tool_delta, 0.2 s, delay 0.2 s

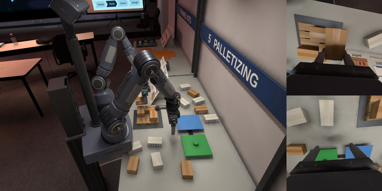R 121 787 791, 0 100 0, -2 0 100, 101. L -43 798 1101, 0 100 1, -8 -1 100, 54. Base. Camera 919, -4 57 82, 100 7 0

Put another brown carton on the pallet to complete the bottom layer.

R500500500 L502403510501500506490 B500500500
